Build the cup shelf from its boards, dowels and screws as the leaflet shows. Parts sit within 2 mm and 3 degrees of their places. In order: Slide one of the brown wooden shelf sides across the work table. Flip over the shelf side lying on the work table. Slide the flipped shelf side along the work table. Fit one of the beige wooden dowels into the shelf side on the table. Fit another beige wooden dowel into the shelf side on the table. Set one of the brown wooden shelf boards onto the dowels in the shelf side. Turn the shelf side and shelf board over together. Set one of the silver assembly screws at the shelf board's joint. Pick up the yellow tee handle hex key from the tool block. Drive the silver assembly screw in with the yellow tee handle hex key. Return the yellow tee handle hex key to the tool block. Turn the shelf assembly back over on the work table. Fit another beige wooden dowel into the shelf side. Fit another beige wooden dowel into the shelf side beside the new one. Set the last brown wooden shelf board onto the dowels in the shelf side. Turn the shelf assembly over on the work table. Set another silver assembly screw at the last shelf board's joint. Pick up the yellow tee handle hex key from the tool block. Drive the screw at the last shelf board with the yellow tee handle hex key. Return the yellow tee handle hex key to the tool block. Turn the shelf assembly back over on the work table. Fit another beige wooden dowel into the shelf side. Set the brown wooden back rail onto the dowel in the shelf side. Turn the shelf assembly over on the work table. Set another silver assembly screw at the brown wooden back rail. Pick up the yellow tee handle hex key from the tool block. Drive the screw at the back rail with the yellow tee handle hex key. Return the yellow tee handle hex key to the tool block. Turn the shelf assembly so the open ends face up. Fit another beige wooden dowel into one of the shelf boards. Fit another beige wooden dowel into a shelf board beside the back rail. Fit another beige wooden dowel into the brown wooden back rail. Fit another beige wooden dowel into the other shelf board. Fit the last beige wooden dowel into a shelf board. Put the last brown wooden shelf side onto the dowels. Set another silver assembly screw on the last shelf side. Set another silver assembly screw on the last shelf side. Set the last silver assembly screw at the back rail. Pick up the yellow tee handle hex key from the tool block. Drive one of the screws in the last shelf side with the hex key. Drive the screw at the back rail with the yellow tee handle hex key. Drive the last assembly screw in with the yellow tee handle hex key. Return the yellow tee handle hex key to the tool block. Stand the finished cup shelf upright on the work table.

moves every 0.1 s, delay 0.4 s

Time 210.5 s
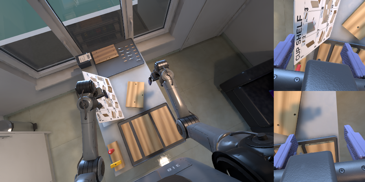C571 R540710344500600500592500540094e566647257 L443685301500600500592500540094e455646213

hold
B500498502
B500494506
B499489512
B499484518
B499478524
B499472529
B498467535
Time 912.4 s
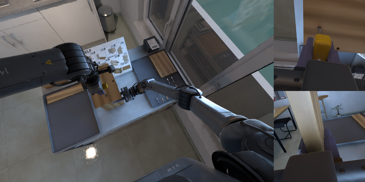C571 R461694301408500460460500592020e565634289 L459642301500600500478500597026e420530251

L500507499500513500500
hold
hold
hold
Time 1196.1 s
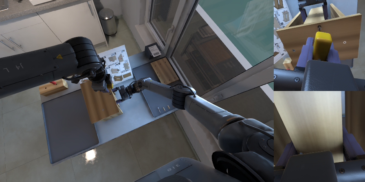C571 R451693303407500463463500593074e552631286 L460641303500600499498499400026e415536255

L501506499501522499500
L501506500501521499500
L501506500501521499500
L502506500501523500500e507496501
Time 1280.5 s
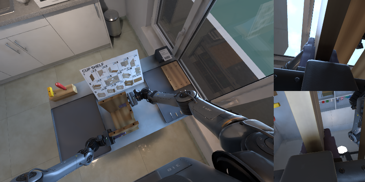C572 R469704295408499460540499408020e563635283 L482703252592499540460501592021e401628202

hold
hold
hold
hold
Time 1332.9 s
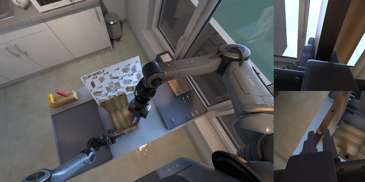C571 R495658262475577441411505544016e584592314 L479708253592499540460500592021e404632201

R498495495515499494500e469480509
R499495496515499494500e465472510
R499496497515500495500e464470508
R499497497513500496500e465472504
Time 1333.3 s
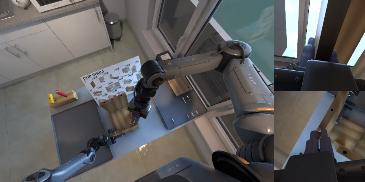C570 R496655263479583449411504545001e581589316 L479708253592498540460500592021e404632201

R499500499508499497500e475480501
R500504499504500498500e485488500
R501505500
R501503500e497495500
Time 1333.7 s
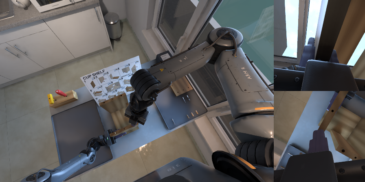C570 R495653261486594469411501545000e566578319 L479707253592499540460500592021e404632201

R500501500
hold
hold
hold
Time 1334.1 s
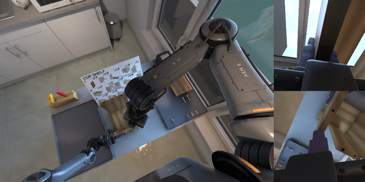C570 R495654260489597477411501545000e559573320 L479708253592498540460500592021e405632200

R499501500
R498502500
R498502499
hold
hold
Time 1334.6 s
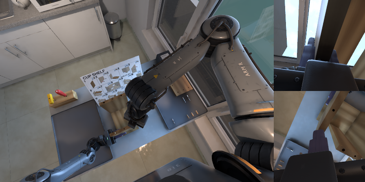C571 R495654260489597477411501545000e559571320 L479707253592498540460500592021e404631201

hold
R500502500
R499505500
R499507500
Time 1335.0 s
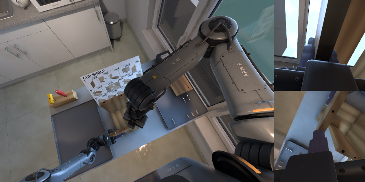C571 R495654260489597477411501545000e558571320 L479707253592498540460500592021e404631201

R499510500
R500511500
R500511500
R500512500
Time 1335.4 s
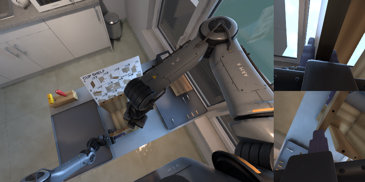C570 R495655260489597477411501545000e558572320 L479707253592498540460500592021e404631201

R500513500
R500513500
R501513500
R501514500
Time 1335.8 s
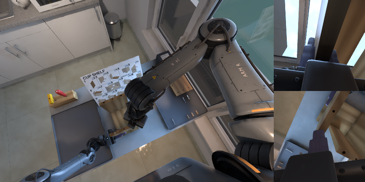C570 R495656260489597477411501545000e559573320 L479707253592499540460500592021e404631201

R502514499
R502514499
R502515499
hold
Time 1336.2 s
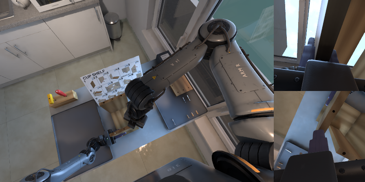C570 R495657260489597477410500545000e559573320 L479707253592499540460500592021e404631201

R502515499
R502515499
hold
hold
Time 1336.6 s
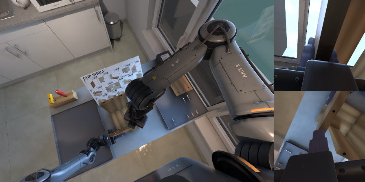C570 R495657260488597477411500545000e559574320 L479707253592499540460500592021e404631201

R501499499
R502497499
R502491499
R501485500
R500489501
hold
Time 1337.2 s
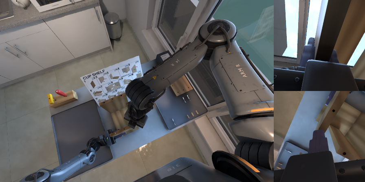C570 R495657260489597477411500545000e559574320 L479707253592499540460500592021e404631201

R500500500
R500500500
R500500501
R503501507501499499500
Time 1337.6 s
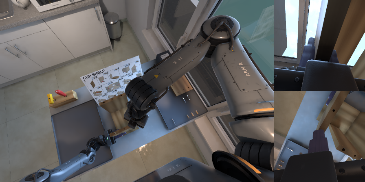C570 R495653260489597477411500545000e559571320 L479707253592499540460500592021e404631201

R508502515502499499500
R514505526504498499500
R519507536506498499526
R523507540507498499500
R526508539507497499500e532492499
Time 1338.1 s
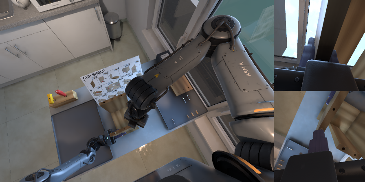C571 R496653261490597478410501544000e560570320 L479707253592499540460500592021e404631201

R529509536505495499500
R531510534504495499500
R532513531503494499500
R532517528502492501500
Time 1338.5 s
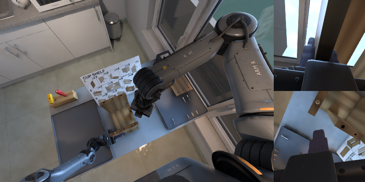C571 R504655275492599485409499542000e571569320 L479707253592499540460500592021e404631201

R532522522500491503500
R530527516499490505500e541508484
R524530511498489508500
R519532506498488511500
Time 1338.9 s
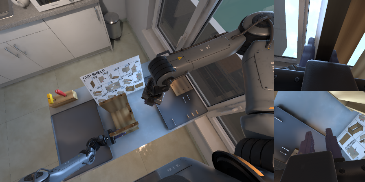C570 R518659291494599491406498534026e587567318 L479706253592499540460500592021e403631201

R513535502499489513500
R508536499501490514500
R504535498503491514500
R502534497505492514500
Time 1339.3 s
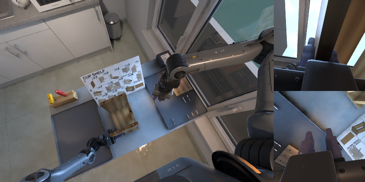C571 R531672298488599488402490519026e605572311 L479707253592499540460500592021e404631201

R501533499507493514500
R502532500509495514500e510513489
R504532501511496513500
R506530502512497511500
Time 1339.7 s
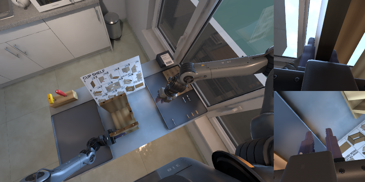C571 R535687298471595485404471503026e617579303 L479707253592499540460500592021e404631201

R509528501513498509500
R511526500514499508500
R515525499516500506500
R520524498517500504500e506521483
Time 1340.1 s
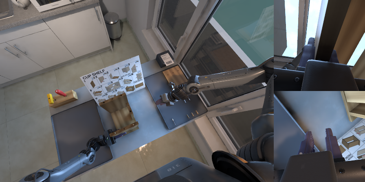C570 R537702298454588494412453490026e621585298 L479707253591499540460500591021e403631201

R525522495517501502500
R530519493517502501500
R533515492517502499500
R536513490517502497500e505518479
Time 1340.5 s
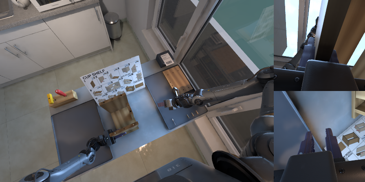C571 R543714299444582511418448477026e623593293 L479707253592498540460500592021e403631201

R539510489516503495500
R541506487515503494500
R540501486515503493500
R542498484514502491500
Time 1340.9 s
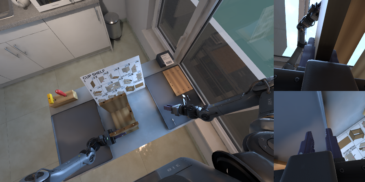C571 R557723296445577532418455465026e625601285 L479707253592499540460500592021e403631201

R544496484513502490500
R543495485512502490500e507508478
R539497485511502491500e508509473
R534502487510502492500e505512472
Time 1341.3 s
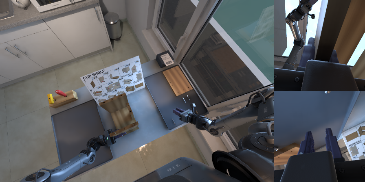C571 R575726290453572552413472460026e628608276 L479707253592499540460500592021e404631201

R523510490506502495500
R511516493503501498500
R503517497
R501514499
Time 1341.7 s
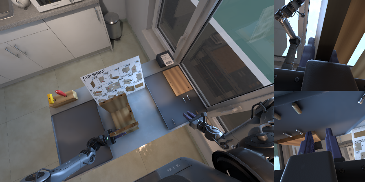C571 R594724283465567565409493459026e631611266 L479707253592498540460500592021e404631201

R500510500
R500506499
hold
hold
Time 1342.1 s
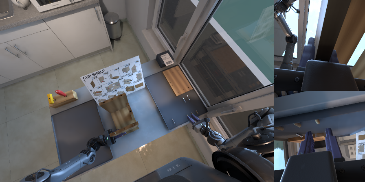C571 R601730280469564570409500459026e629618259 L479707253592498540460500592021e404631201

hold
hold
R499501500
R499503500
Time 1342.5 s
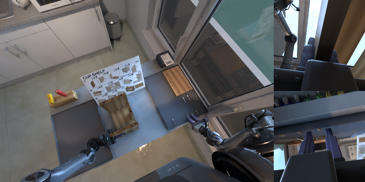C571 R601733279469564570409500460026e628620258 L479707253592498540460500592021e404631201

R499504500
R499503500
R500502501
R500502501
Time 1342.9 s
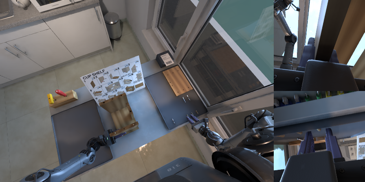C571 R601733279469564570408500460026e627620258 L479707253592499540460500592021e404631201

R500502501
hold
R499501500
R499501500
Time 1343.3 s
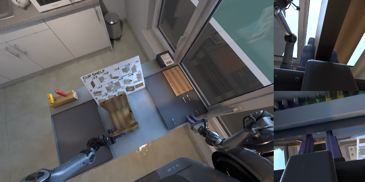C571 R601734280469564570408500460026e627621257 L479707253592499540460500592021e404631201

hold
R500501501
R500502501
R500500500
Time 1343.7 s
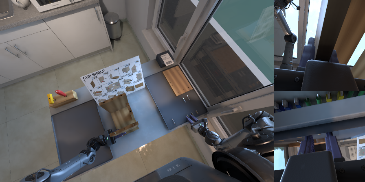C571 R600735280469564570408500460026e626622257 L479707253592499540460500592021e404631201

R499500499
hold
hold
hold
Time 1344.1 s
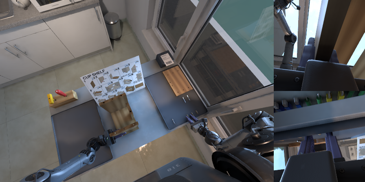C570 R601735280469564570408500460026e626622257 L479707253592498540460500592021e404631201

hold
hold
R500500500500500500494
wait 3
R500500500500501500494
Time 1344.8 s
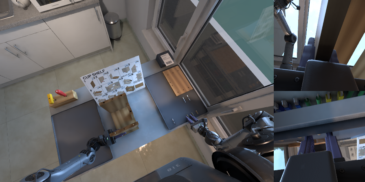C571 R600735280469564570408500460026e626622257 L479707253592498540460500592021e404631201

hold
R499500501500500500495
hold
R500500500501500500497
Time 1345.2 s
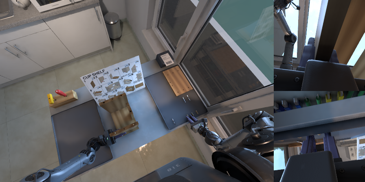C571 R601735280469564570408500460014e626622257 L479707253592498540460500592021e404631201

hold
R500500500500500500500
L500499500
hold
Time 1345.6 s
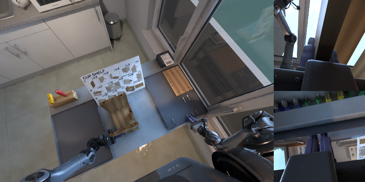C571 R600735280470564570408500460007e626622257 L479707253592498540460500592021e404631201

hold
R499495501
R499490502
R496483504500500501500
R491479507499501503500
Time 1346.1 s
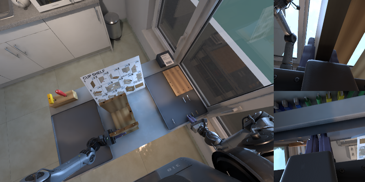C570 R600735280470564571408500460006e626622256 L479707253592498540460500592021e404631201

R481481515498502506500
R472484523497503508500
R465487529496504510500
R462488530496504512500
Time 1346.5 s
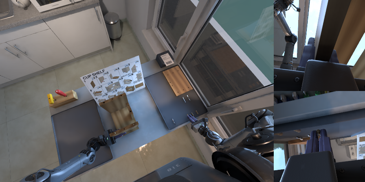C570 R600730280469564570408500460006e628619259 L479707253592498540460500592021e404631201

R461488529496504512500
R461488527495504512500e496493516
R462484526495503511500
R463481524495502511500
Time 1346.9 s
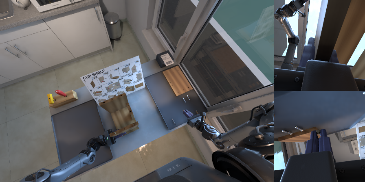C570 R588723290466564569407488465006e631612266 L479707253592498540460500592021e404631201

R463479522495501512500
R461478521495501512500
R461477518495501511500
R461476516495500511500
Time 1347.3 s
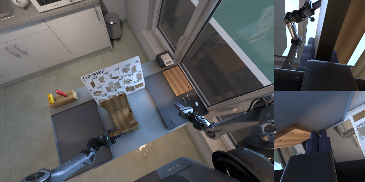C570 R571717302458561567409469472006e630609272 L479707253592498540460500592021e404631201

R462474514494499511500
R462471512494499511500
R461469510494499511500
R460468509493498511500e497491512
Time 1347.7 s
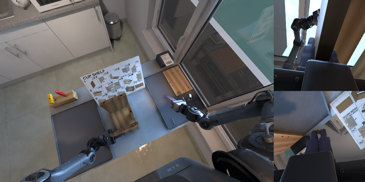C570 R554708311449558564416451477006e630605277 L479707253592498540460500592021e404631201

R462468506493497510500
R464467504493497510500
R465466501493496510500
R465464500493496509500
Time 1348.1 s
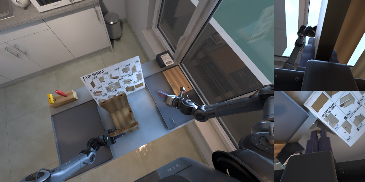C570 R537695317439554558425436482006e629601280 L479707253592498540460500592021e404631201

R467464497492495509500
R469464494491494509500
R469464491491494508500
R470466489491494506500
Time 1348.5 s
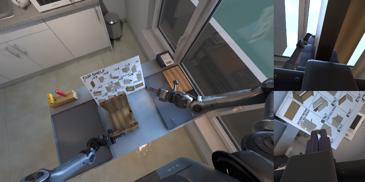C571 R520680319428550549437423486006e628597285 L479707253592498540460500592021e404631201

R482480492494495503500
R495493498
hold
hold
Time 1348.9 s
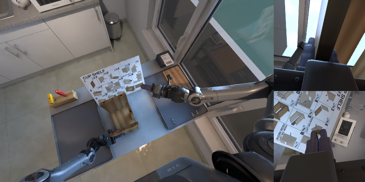C570 R506664316419545537449414492006e628594288 L479707253592498540460500592021e404631201

R488488492496497503500 Le506498499
R477475484491494504500
R475470480489492503500
R478471476487491501500
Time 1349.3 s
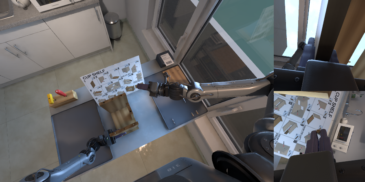C571 R501658314416545531451413495006e627592289 L479707253592498540460500592021e404631201

R482474475487490499500
R486479475487491498500
R490484476486492496500
R493488477486493494500
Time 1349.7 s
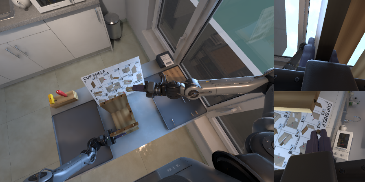C570 R496651309412544518455411501006e627592294 L482708254591498541459500591021e409632200

R497493480487494492500
R500497482487495490500
R502500485487496489500
R503502486488497489500
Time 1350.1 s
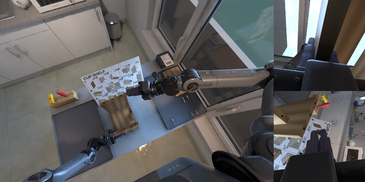C570 R489641298413549497451414513006e623589299 L482708254591498541459500591021e409632200

R505504489488498488500
R505505491488500487500
R506506493489501487500e484494512
R506506492489501487500
